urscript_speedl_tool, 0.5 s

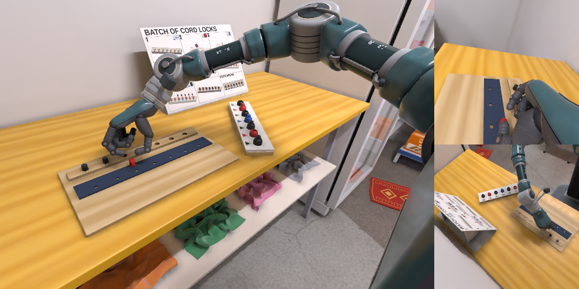R -190 327 449, 3 93 -36, -97 -7 -25, 11, tips 18 29 106, 18 65 108, 7 43 74, -10 40 66, -21 39 59. Base. Camera 367, 2 53 84, 100 -4 0

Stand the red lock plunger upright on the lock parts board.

speedl(in_tool([0.003, 0.001, -0.011, 0.15, -0.11, -0.67]), a=5)
rq_move(227)
set_thumb([0.000, 0.000, 0.000])
set_index([0.000, 0.000, 0.000])
set_middle([0.000, 0.000, 0.000])
set_ring([0.000, 0.000, 0.000])
set_little([0.000, 0.000, 0.000])
set_base([0.000, 0.000, 0.000])
